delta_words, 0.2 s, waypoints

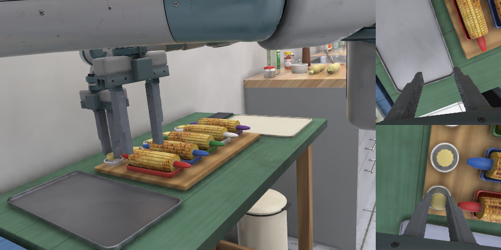R -228 271 855, 0 100 0, 82 0 -57, 29. L -105 186 622, 1 100 0, 77 -1 64, 57. Base. Camera 321, -3 25 97, 99 10 0

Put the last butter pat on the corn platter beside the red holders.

R down 3 away 1 tipaway 0 close 2 L right 0 B500500500
